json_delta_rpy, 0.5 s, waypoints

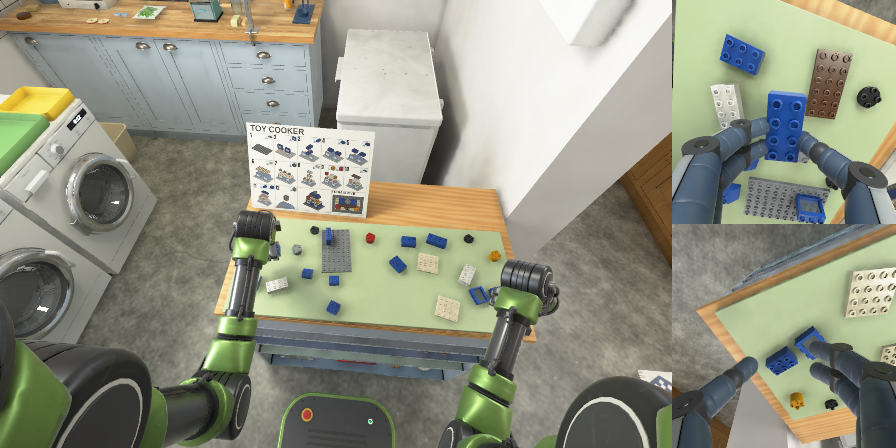R 423 -427 112, 23 -3 -97, 27 96 3, 48, tips 0 -33 145, 12 31 147, -12 32 147. L 535 237 107, 0 0 -100, 97 23 0, 21, tips 0 18 145, 12 -19 147, -12 -19 147. Base. Camera 104 6 902, 56 5 -83, 9 -100 0

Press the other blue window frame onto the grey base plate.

{"right": {"position": {"x": 15.3, "y": -10.8, "z": 1.2}, "rotation": {"roll": 6.0, "pitch": -10.4, "yaw": -21.0}, "grip": 0.49, "thumb": {"thumb_x": 0.0, "thumb_y": -7.0, "thumb_z": -0.1}, "index": {"index_x": 0.0, "index_y": 7.4, "index_z": -0.1}, "middle": {"middle_x": 0.0, "middle_y": 6.7, "middle_z": -0.1}}, "left": {"position": {"x": -0.1, "y": 0.0, "z": 0.1}, "grip": 0.05, "thumb": {"thumb_x": 0.0, "thumb_y": -6.9, "thumb_z": -2.3}, "index": {"index_x": 0.0, "index_y": 5.6, "index_z": -1.6}, "middle": {"middle_x": 0.0, "middle_y": 6.3, "middle_z": -1.6}}}
